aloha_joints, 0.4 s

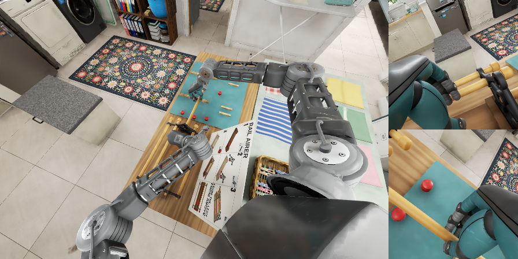R joints 55 71 -71 90 81 -58 -6, 515 -434 945, -29 -13 -95, 87 39 -32, 10, tips 14 35 124, 24 60 125, 5 59 126, -10 43 56. L joints 59 -5 -95 93 14 -103 119, 418 -169 968, 20 -15 -97, -92 -36 -14, 28, tips 15 -25 124, 23 -68 125, 6 -69 126, -10 -40 66. Torso joints 446. Base. Camera 200 -45 1588, 28 -31 -91, -74 -67 0
[1.023, -0.094, -1.650, 1.632, 0.238, -1.799, 2.074, 0.29, 0.015, -0.025, 0.124, 0.023, -0.068, 0.125, 0.006, -0.069, 0.126, -0.010, -0.040, 0.066, 0.967, 1.234, -1.235, 1.574, 1.412, -1.016, -0.103, 0.10, 0.014, 0.035, 0.124, 0.024, 0.060, 0.125, 0.005, 0.059, 0.126, -0.010, 0.043, 0.056, 0.446, 0.000, 0.000, 0.000]

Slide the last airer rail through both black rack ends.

[1.023, -0.090, -1.651, 1.636, 0.238, -1.800, 2.074, 0.30, 0.015, -0.025, 0.124, 0.023, -0.068, 0.125, 0.006, -0.069, 0.125, -0.010, -0.040, 0.066, 0.964, 1.236, -1.236, 1.600, 1.398, -1.016, -0.073, 0.00, 0.016, 0.054, 0.117, 0.023, 0.053, 0.123, 0.006, 0.049, 0.121, -0.010, 0.043, 0.056, 0.446, 0.000, 0.000, 0.000]
